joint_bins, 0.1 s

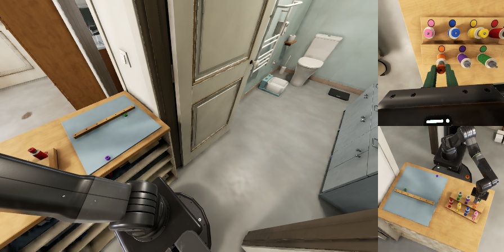R joints -47 43 54 0 84 50, 523 401 153, 0 0 -100, -5 -100 0, 19. Torso joints 396. Base. Head -45 48. Camera -113 -53 576, 47 -47 -74, -71 -71 0

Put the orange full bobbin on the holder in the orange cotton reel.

128 128 128 128 128 128 1 128 128 128 128 128 128
